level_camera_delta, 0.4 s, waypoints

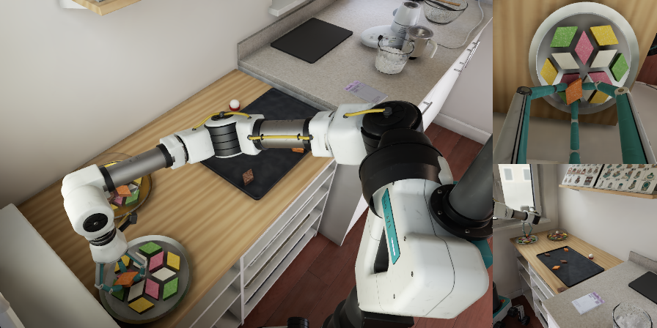R -311 867 378, 1 100 -5, 49 -4 -87, 36, tips 0 -25 200, 20 10 199, -22 12 199. Base. Camera 915, 0 74 67, 100 0 0

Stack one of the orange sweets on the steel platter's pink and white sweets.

R500510500500500500486t500509498i495496498m506493498 B500500500
